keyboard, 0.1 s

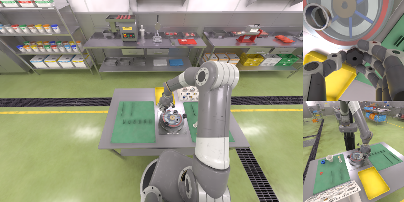R 127 795 520, 0 100 0, -90 0 -44, 31, tips 0 -26 176, 30 16 176, 0 29 179, -30 18 176. Base. Camera 910, 0 80 60, 100 0 0

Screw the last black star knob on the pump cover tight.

> e10 x15
